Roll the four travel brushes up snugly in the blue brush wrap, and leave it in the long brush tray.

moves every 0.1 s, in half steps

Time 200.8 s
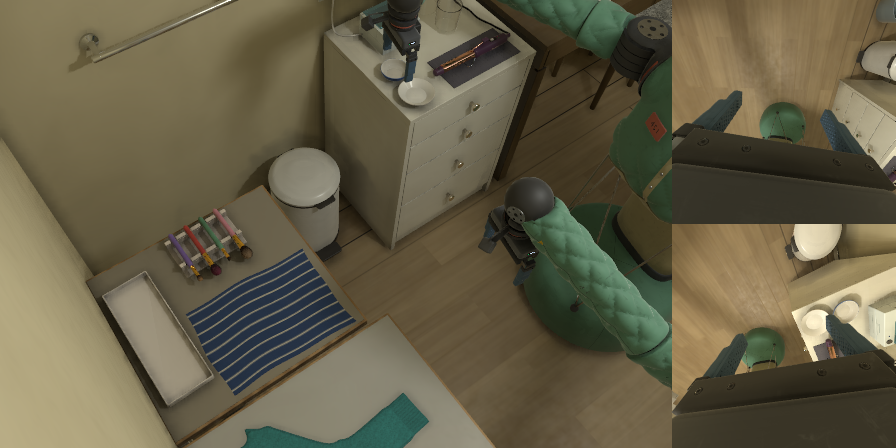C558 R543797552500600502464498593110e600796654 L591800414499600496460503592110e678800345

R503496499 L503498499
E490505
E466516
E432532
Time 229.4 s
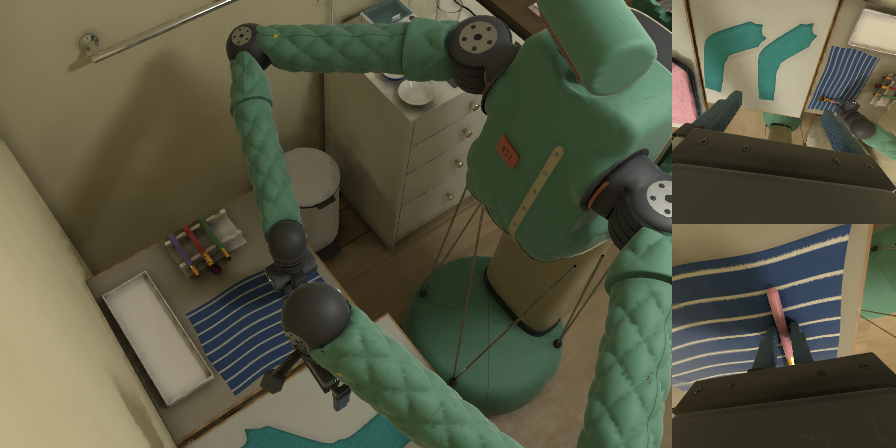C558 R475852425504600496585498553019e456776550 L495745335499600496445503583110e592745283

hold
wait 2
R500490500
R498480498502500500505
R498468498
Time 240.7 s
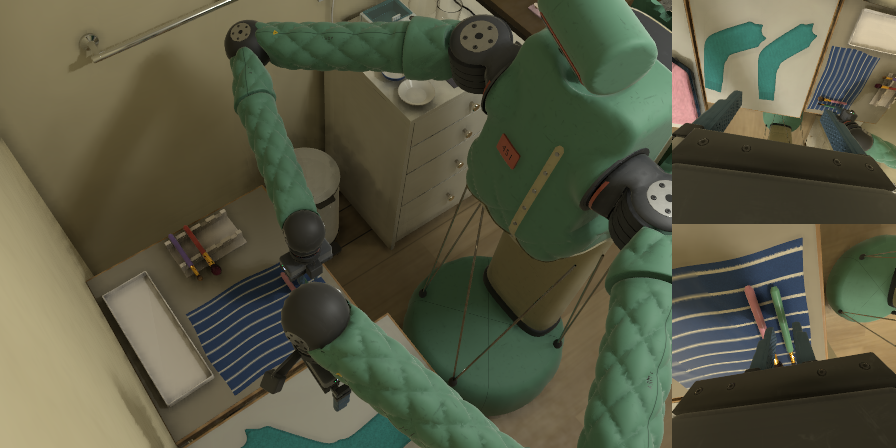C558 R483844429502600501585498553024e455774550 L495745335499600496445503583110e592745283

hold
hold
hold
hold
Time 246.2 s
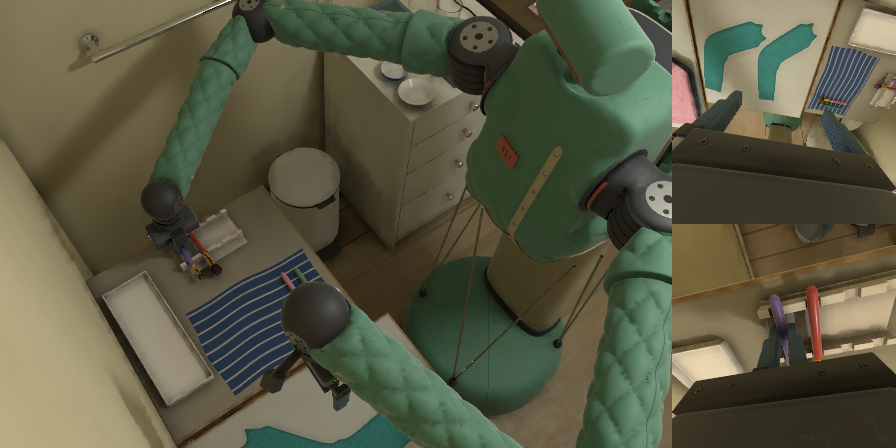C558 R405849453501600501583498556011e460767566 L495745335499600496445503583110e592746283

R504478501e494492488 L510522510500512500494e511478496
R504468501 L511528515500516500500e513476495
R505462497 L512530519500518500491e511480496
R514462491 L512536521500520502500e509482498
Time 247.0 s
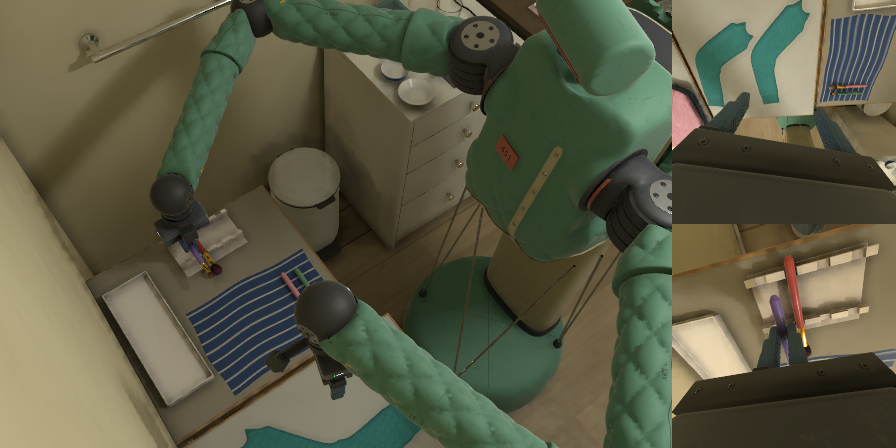C558 R415837448501600501583499556011e460763566 L498761343498600496471503596091e600735280

R571492469 L518554531502528500495e492532500
R567500474 L516556528502528500500e492538500
R569498477500502500500 L516556530500530500495e489536502
R572498480 L517556535500532500500e487534503
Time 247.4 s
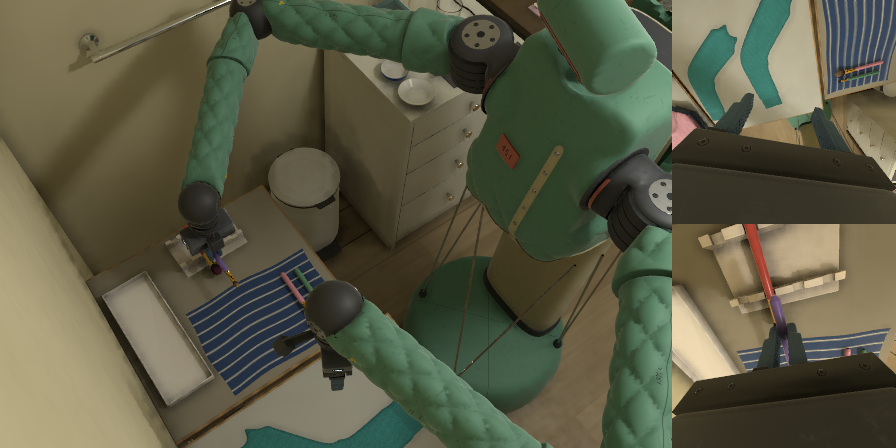C558 R430837442501600501583499555011e459763564 L501774350498600497493503600081e600741280

R574500482 L517556535500532500494e487534503
R576500482 L519558535500532500500
R576502482500502498500 L519560533502532502494
R578502481 L519564533502534500500
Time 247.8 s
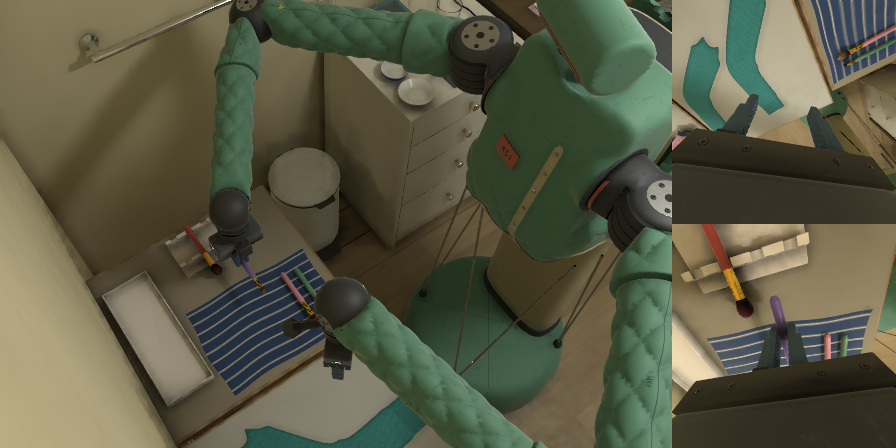C558 R444838438501600501584499555011e458765563 L503785356497600497514503599069e599747280

R576500480 L520564531500532500495
R571500483500502500500 L519564535500530500500
R567502485 L517562535500530500495
R563504484 L519562535500532500500e486532507
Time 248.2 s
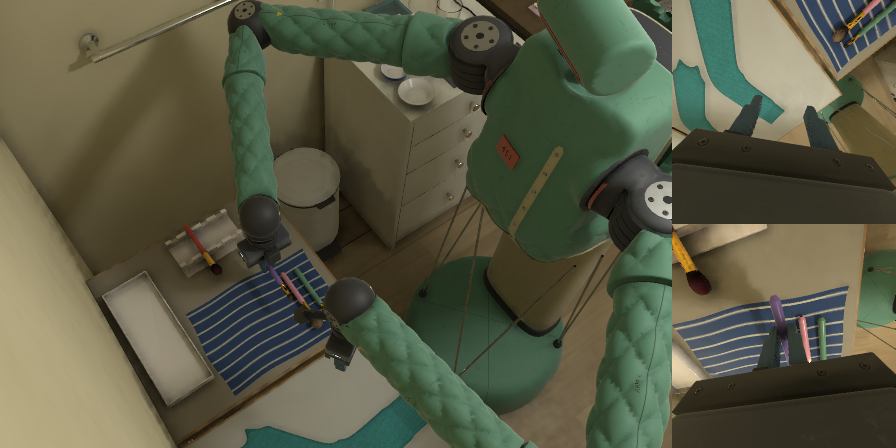C558 R460838434501600501585499553011e457768559 L505800363497600498538503593059e596756281

R557504484 L517556533500532500495
R553506483 L518550531500530500500
R549508484500502500500e491510469 L518550529502528500495
R542518485 L517550526502526500500
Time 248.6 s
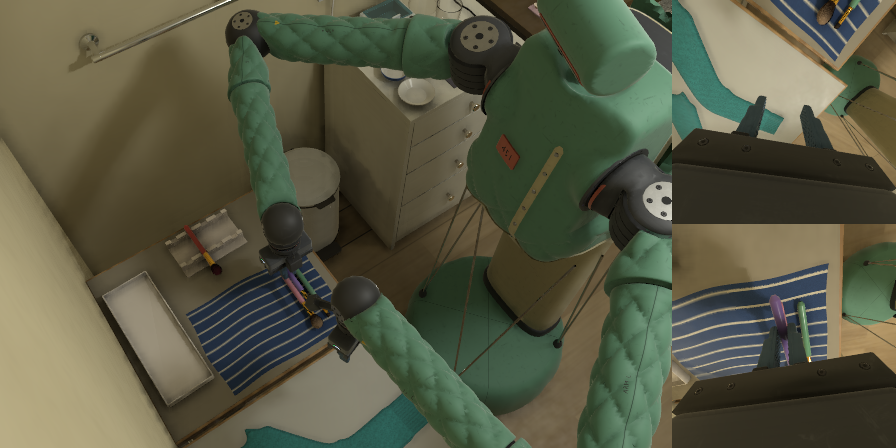C558 R473841431501600501585498553011e456770554 L508814372497600500561502580049e594761283

R534528485 L515552524500526502497
R525528489 L511548523500524502500
R518522494 L511544525500522500496
R511512496 L513538524500522500500
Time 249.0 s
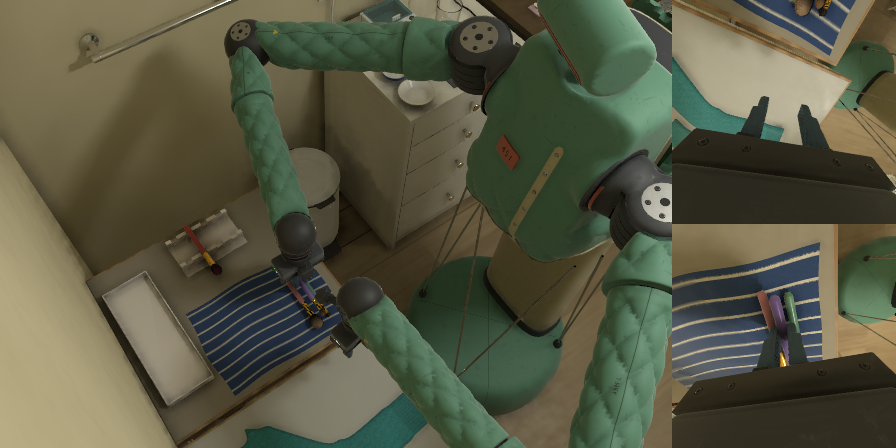C558 R478847428501600501585498553011e455774550 L509825377496600500574503567042e592767284

L513536524500520500500e490518508
L512530519500516500500e490514508
L511524513500514500500e493514505
R502498500 L507514506e498512502
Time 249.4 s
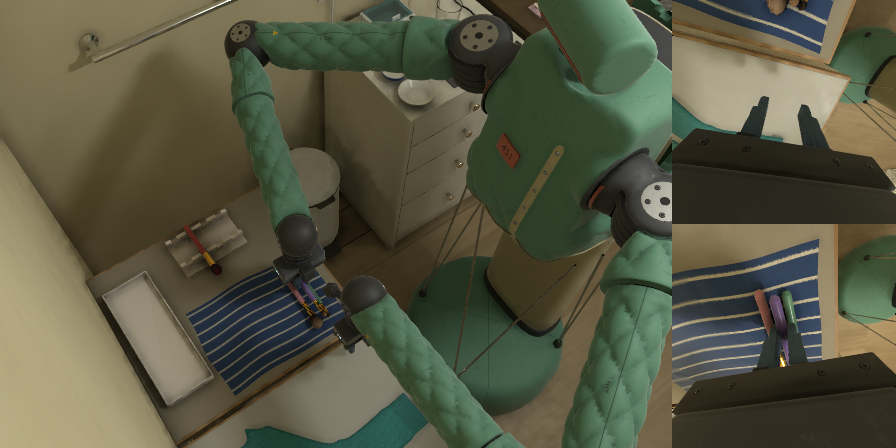C558 R479848428501600501585498553011e455774550 L511833382496600501582503557042e590770286

L502500500500502500503
L502496500
hold
L504498499502500500495
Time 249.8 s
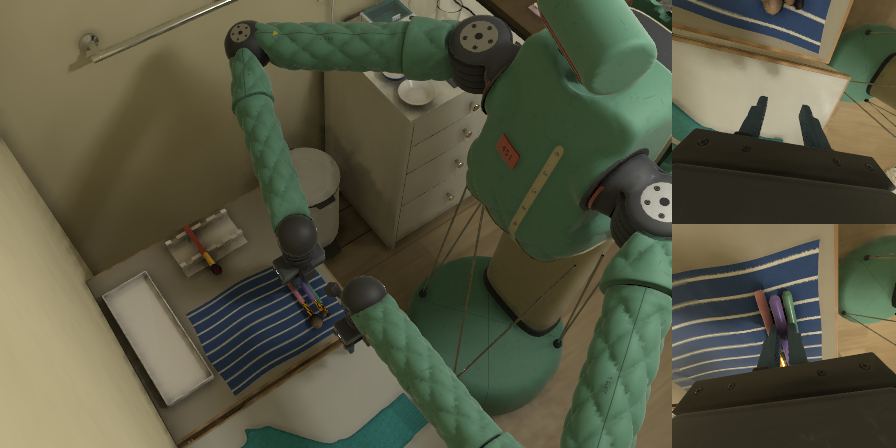C558 R479847428501600501585498553011e455774550 L511833382497600501583503556045e590771286

hold
hold
hold
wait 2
L504496501
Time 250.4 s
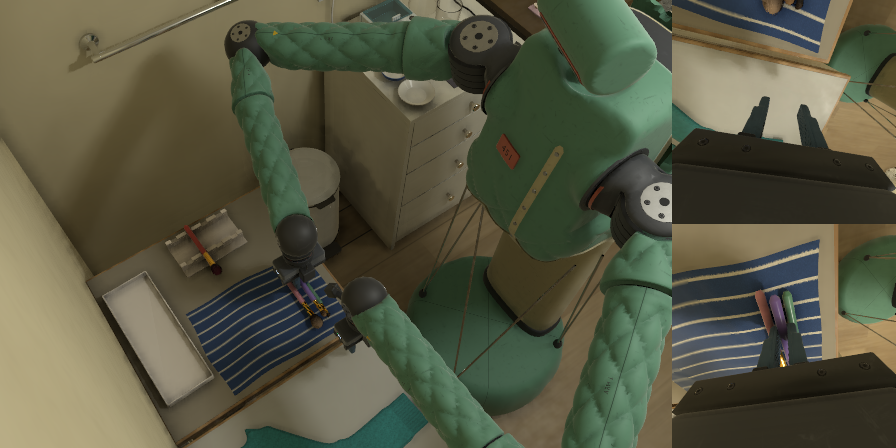C558 R478847428501600501585498553011e455774550 L511833382497600501583502556040e591771286

hold
hold
hold
R500502500
R498508502
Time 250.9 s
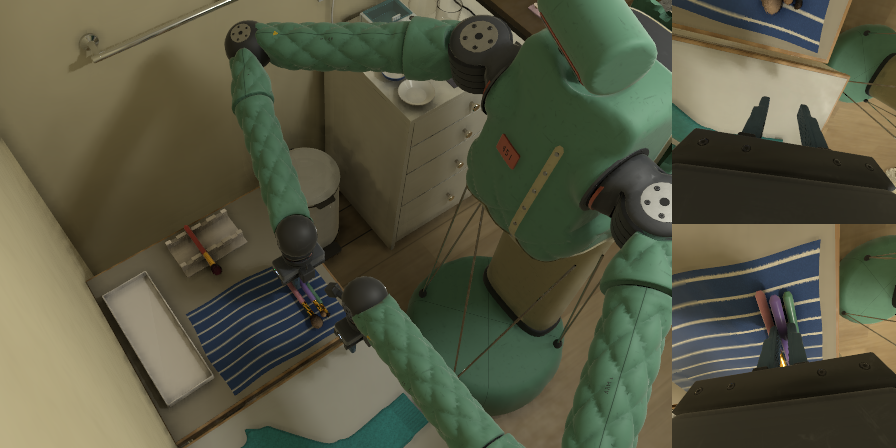C558 R478848428501600501585498553011e455774550 L511833382496600501583502556040e591771286

hold
R502500500500500500504
hold
hold
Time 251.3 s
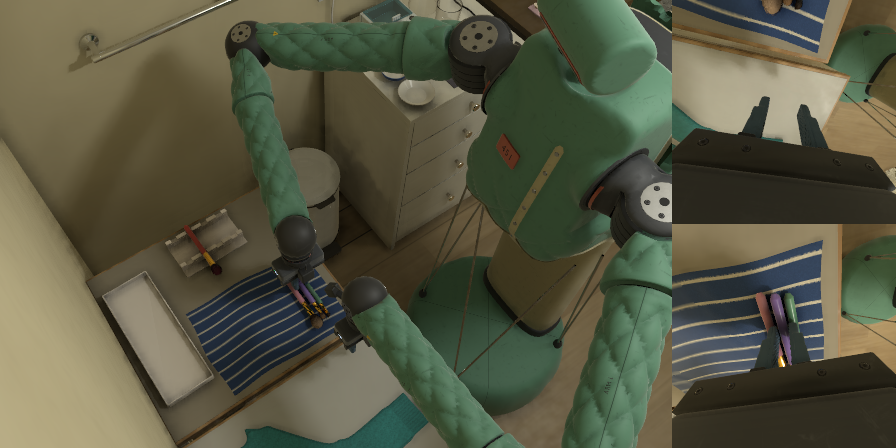C558 R478849428502600501585498553015e456774550 L511833382496600501583502556040e591771286

hold
hold
hold
R502498498500500500503
hold
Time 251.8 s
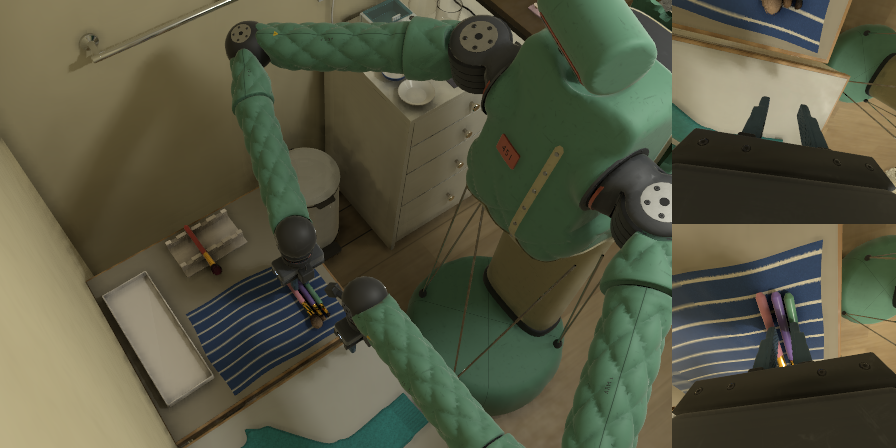C558 R478849428502600501585498553018e456775550 L511833382497600501583502556040e591771286

R502494500500500500503
R500480502
R495468503
R496462501
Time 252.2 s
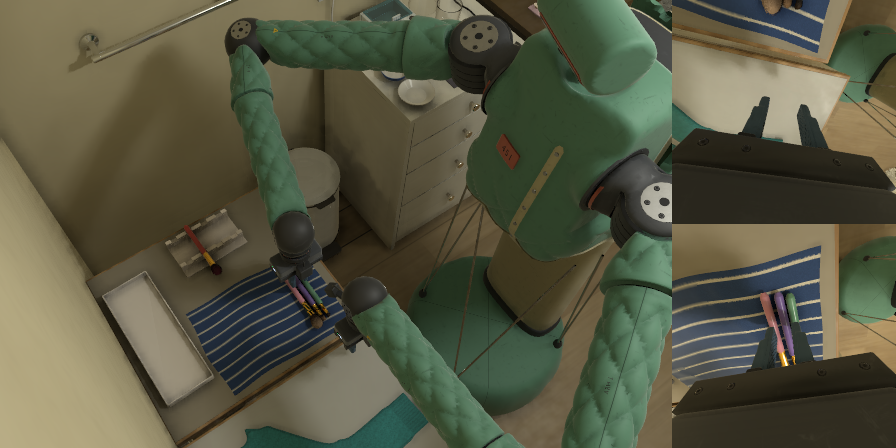C558 R477845429502600501585498553021e456773551 L511833382496600501583502556040e591771286

R498466502
R498478500
R500490500500500500506
hold
